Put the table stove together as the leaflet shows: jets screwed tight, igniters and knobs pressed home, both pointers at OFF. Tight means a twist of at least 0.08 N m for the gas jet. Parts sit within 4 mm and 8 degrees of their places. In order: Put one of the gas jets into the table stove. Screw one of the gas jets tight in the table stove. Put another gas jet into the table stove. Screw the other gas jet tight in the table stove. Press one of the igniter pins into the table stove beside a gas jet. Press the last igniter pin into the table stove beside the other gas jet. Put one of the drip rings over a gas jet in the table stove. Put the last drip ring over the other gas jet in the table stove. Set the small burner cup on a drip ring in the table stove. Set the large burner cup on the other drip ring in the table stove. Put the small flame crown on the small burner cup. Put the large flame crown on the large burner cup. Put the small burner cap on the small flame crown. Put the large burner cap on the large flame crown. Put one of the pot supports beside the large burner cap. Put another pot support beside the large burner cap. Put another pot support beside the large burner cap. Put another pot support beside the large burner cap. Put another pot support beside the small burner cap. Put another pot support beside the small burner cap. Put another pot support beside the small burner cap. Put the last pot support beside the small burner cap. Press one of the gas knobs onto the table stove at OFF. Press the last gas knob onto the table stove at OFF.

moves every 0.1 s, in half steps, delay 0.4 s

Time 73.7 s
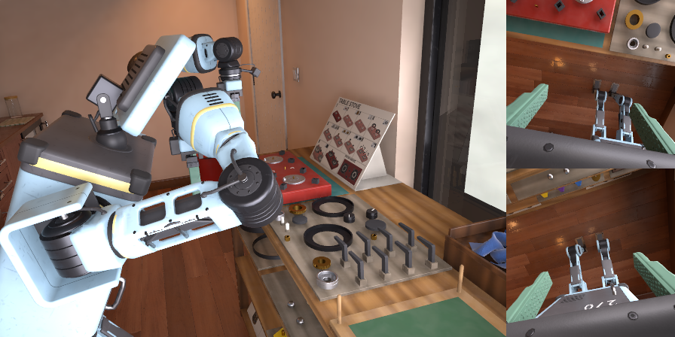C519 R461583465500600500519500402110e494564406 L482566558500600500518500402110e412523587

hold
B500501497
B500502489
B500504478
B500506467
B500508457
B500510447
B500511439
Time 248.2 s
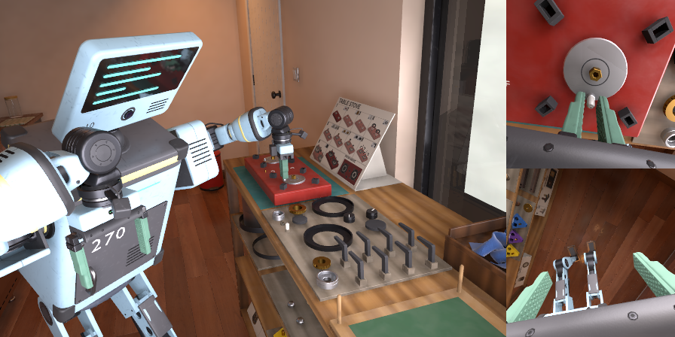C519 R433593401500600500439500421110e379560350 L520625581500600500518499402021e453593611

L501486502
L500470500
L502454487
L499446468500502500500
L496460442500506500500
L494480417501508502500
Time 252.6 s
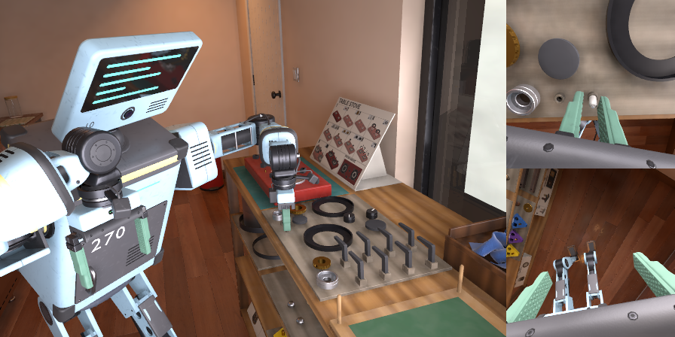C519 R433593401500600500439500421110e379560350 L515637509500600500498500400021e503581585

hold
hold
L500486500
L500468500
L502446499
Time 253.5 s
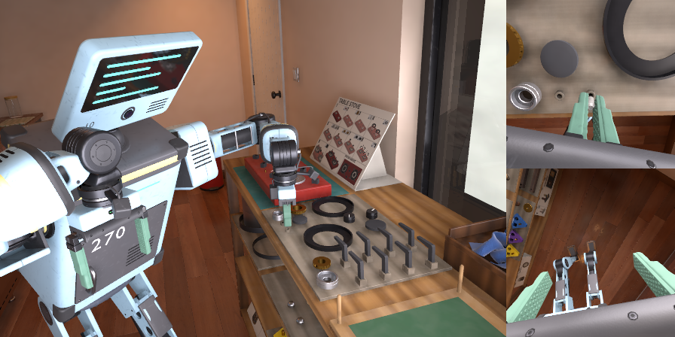C519 R433593401500600500439500421110e379560350 L516631509501600500499500400009e504580585

L509466573
L513484589
L514494593
L516498594
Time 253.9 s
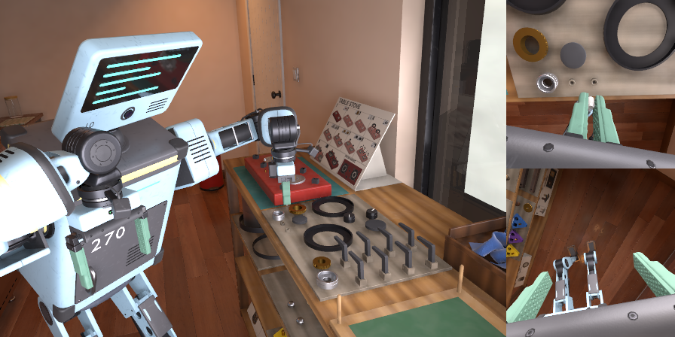C519 R433593400500600500439500421110e379560350 L517615514501600500499500400009e501578587

L515500595
L514498593
L511496591e444520528
L508496593e439506530
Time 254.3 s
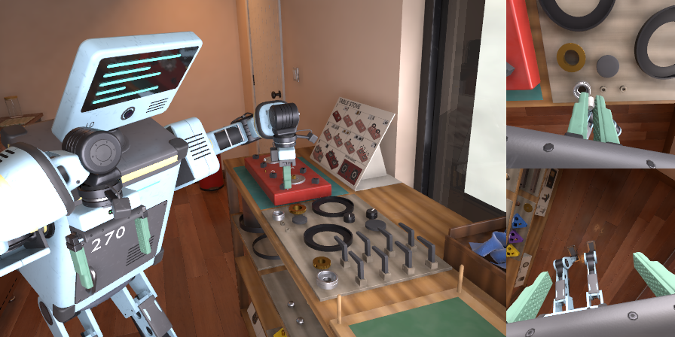C519 R433593401500600500439500421110e379560350 L520613533500600499499499400009e488585598

L500498596502498499500
L491502594503496501500e435508525
L487502594500496500500e432500522
L484502593500494500500e431496520
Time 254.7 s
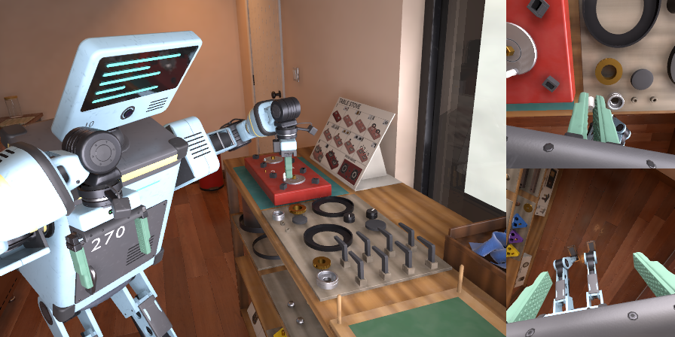C519 R433593401500600500439500421110e379560350 L522612553500600499499499400009e475590605

L484498591502494499500e438498516
L482498591502494499500e442496510
L481500590500494500500
L481502590500494500500e453498506
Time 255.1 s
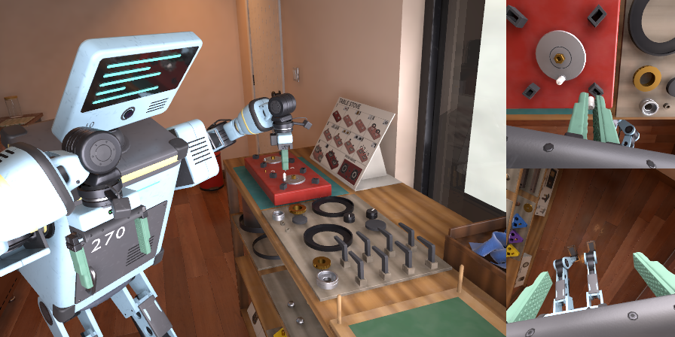C519 R433593401500600500439500421110e379560350 L520612574500600499502499400009e460591610

Re500500500 L482500591502494499500
L482502593502494499500e463494503
L482502593501494502500
L482498591502494499500
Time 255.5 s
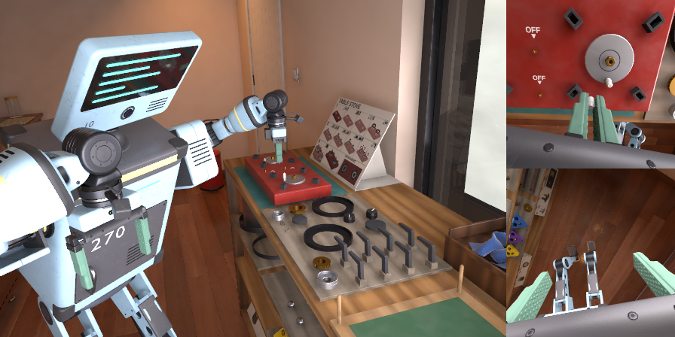C519 R433593401500600500439500421110e379560350 L516612591500600499506499400009e451591612

L481500590502492499500
L484500591502492499500
L484500593500494500500
L485504590500494500500
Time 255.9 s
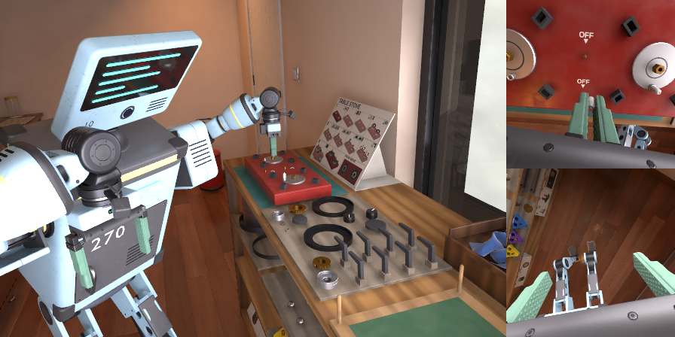C519 R433593401500600500439500421110e379560350 L512612613500600499511499401009e442590613

L485510582
L487522560503496501500
L491532539
L496530518502498499500
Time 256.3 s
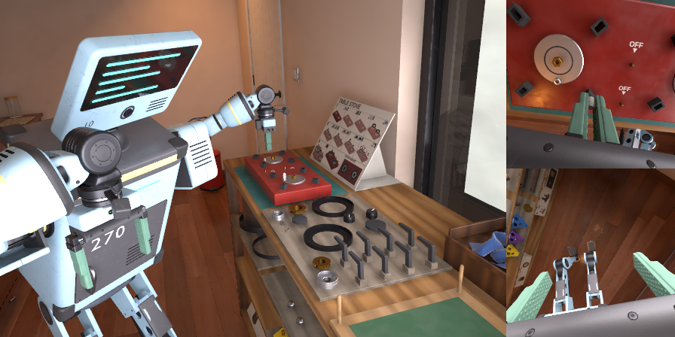C519 R433593401500600500439500421110e379560350 L508613633500600499516499401009e440588613

L499522504
hold
hold
hold
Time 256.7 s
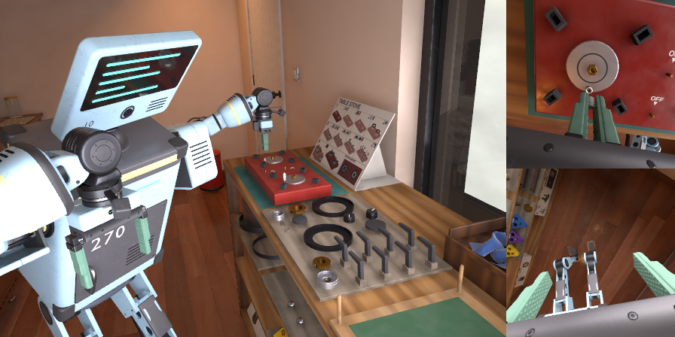C519 R433593401500600500439500421110e379560350 L506618642500600500518500402009e439588613

Re504508501 L497506497
L492512496
L492514496
L497512499
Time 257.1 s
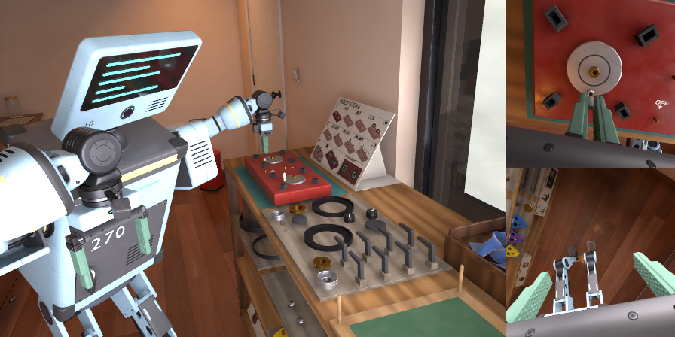C519 R433593401500600500439500421110e379560350 L506619642500600500518500402009e439589613

L499514498
L500510500
L500504500
hold
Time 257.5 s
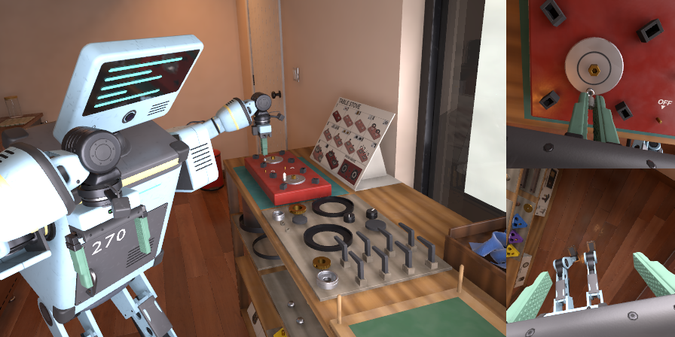C519 R433593401500600500439500421110e379561350 L505622642500600500518500402009e438591612

hold
L500502500
L500504500
L500506500
L500506500
L500506500
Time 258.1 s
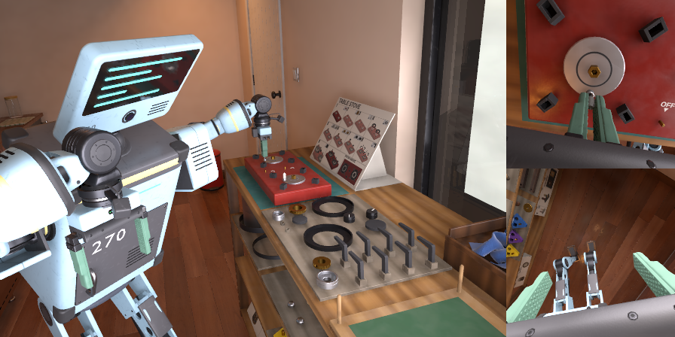C519 R433593401500600500439500421110e379561350 L505623642500600500518500402009e437592612

L499508498
hold
L499504496
L499504498
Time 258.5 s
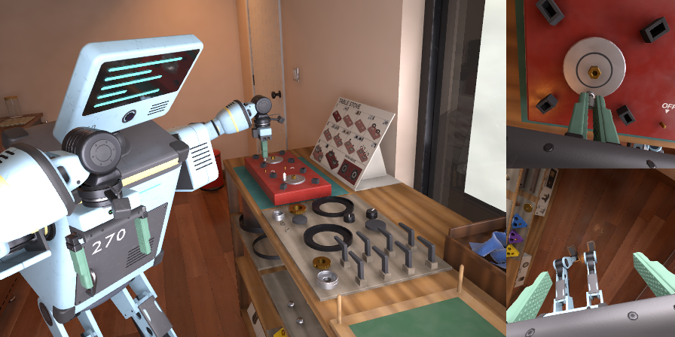C519 R433593401500600500439500421110e379561350 L505624642500600501518500402009e437592612

L500506500
hold
L500506500
L500508500
hold
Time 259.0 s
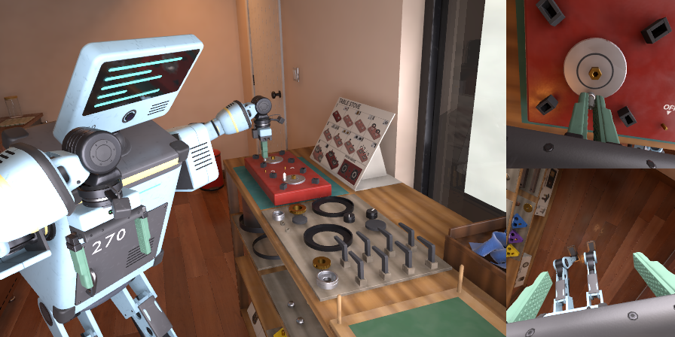C519 R433593401500600500439500421110e379561350 L505625642500600501518501402009e437593612

hold
L501508502
L501510502
hold
L500506500
L500506500
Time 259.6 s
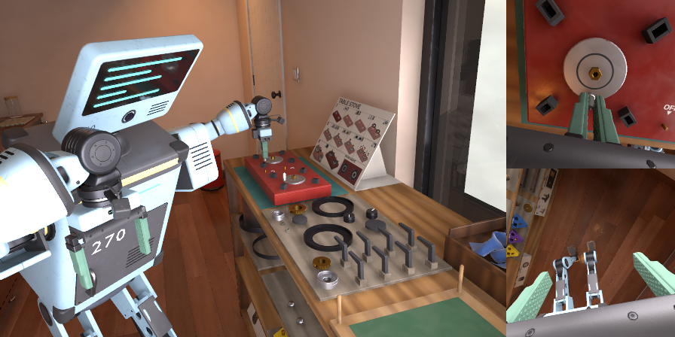C519 R433593400500600500439500421110e379561350 L505625642500600500518500402009e437593612

L500508500
L500510500
L501510502
L501512502
L501514502
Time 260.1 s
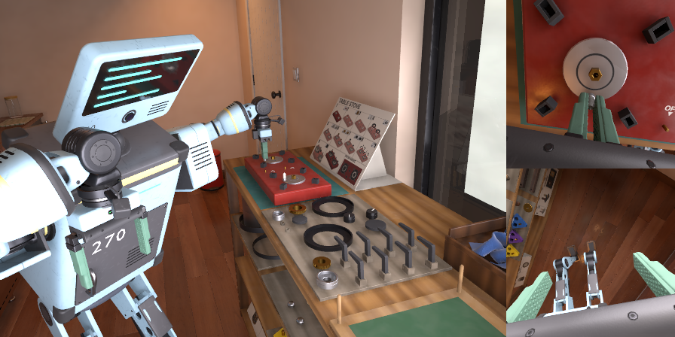C519 R433593401500600500439500421110e379561350 L505626642500600500518500402009e437593612

L501516502
L501518502
hold
L501520502
L501520502501500502500
L499518503
L503502503498500501500
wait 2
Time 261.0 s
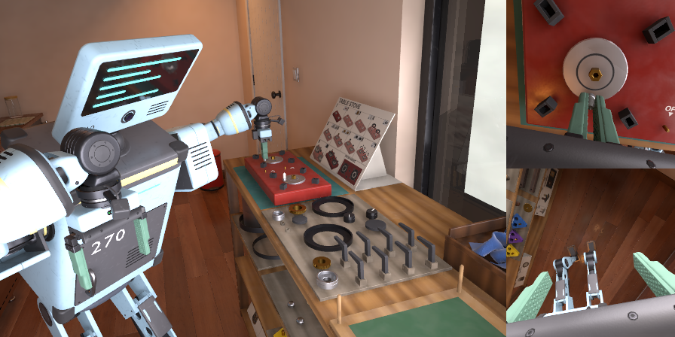C519 R433593400500600500439500421110e379561350 L505626642501600501518501402009e437593612

hold
hold
L501502502
L501500502
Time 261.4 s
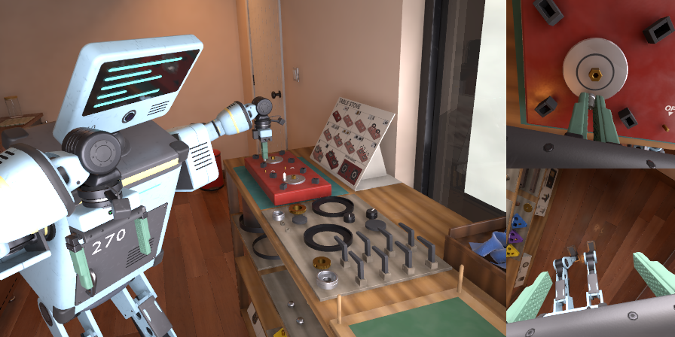C519 R433593401500600500439500421110e379561350 L505626642499600500517500402009e438593612

L501498502
hold
hold
L500496500
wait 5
L500500500
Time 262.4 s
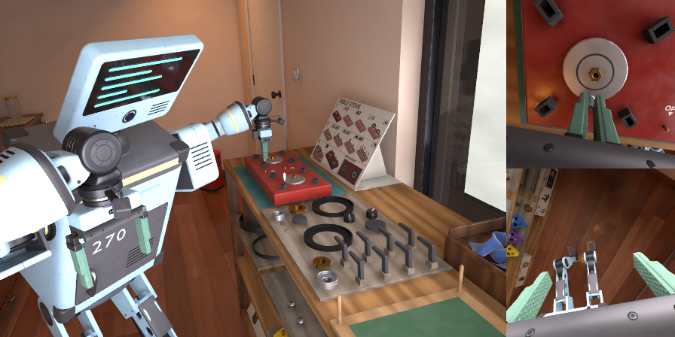C519 R433593401500600500439500421110e379561350 L505626642500600500518500402009e437593612

hold
hold
hold
L500500500500500500515
L500500500500500500512
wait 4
L500484500
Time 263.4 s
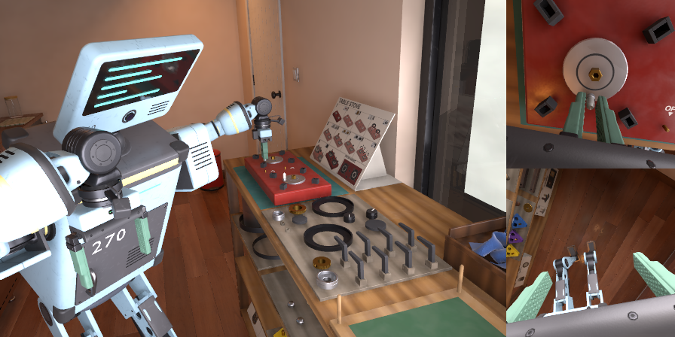C519 R433593401500600500439500421110e379561350 L505626642500600500518500402021e437593612

L500466500
L502448493500502500500
L506438481500504500500
L519452451500510500500
L531476425500514500500
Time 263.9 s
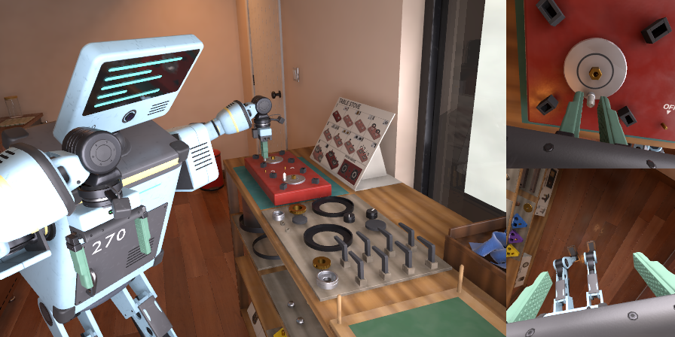C519 R433593401500600500439500421110e379561350 L505622642500600500518500402021e438592612

L536494411500518500500
L534502409500518500500
L532506410498518501500
L532506410498518501500
